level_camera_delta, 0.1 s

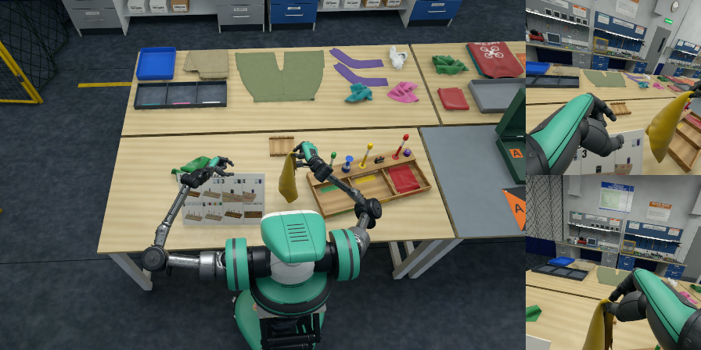R 144 1309 949, -50 77 40, 11 -40 91, 0, tips 15 38 125, 17 51 126, 6 45 63, -10 43 56, -22 42 50. L -137 1357 890, 76 64 11, 5 11 -99, 17, tips 15 -25 124, 15 -69 126, 6 -43 74, -10 -41 66, -21 -39 59. Base. Camera 1725, 0 84 53, 100 0 0

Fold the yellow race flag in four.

Rt505540478i508462476m500500501r500500500l501499501 L500500500500500500501t500501500i500500500m500500500l500500500 B500500500
